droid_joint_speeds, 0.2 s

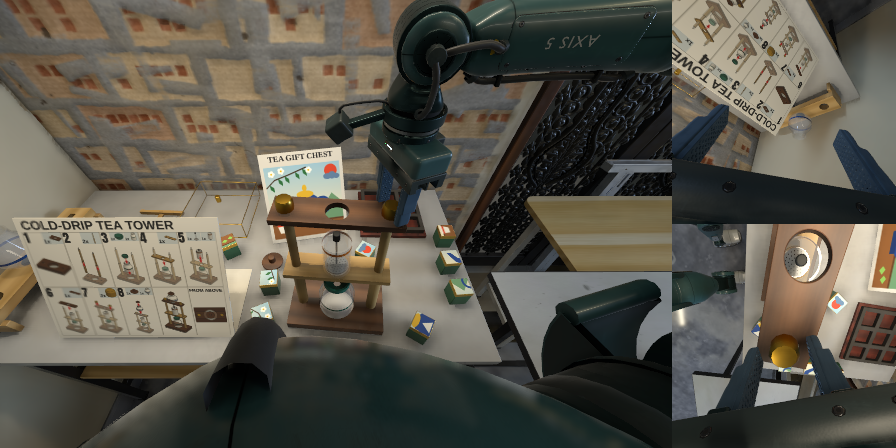R joints 119 50 -106 124 -71 86 -25, 358 -177 378, 0 0 -100, 99 11 0, 46. L joints 102 89 -81 130 79 -94 63, 385 398 415, 43 19 -88, -42 91 -1, 107. Torso joints 487. Base. Head -15 48. Camera 105 -20 653, 65 -17 -74, -26 -97 0

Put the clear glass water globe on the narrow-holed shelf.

[0.22, -0.03, -0.01, -0.08, 0.22, 0.08, -0.07, 0.58, 0.00, 0.00, 0.00, 0.00, 0.00, 0.00, 0.00, 0.03, 0.001, 0.000, 0.000, 0.00, 0.00, 0.00]
